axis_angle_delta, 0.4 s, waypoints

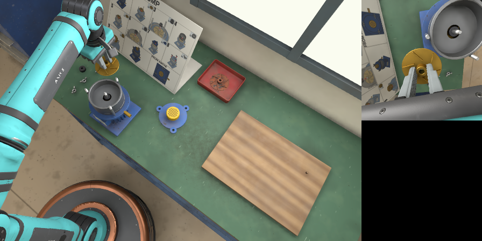R 638 -2 205, 1 0 -100, -97 26 -1, 21. Camera 226 -367 922, 36 8 -93, 27 -96 2

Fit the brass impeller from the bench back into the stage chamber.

position: -9.5 -2.6 1.3; rotation: -0.18 0.38 0.91 1.7; gripper: 0.0
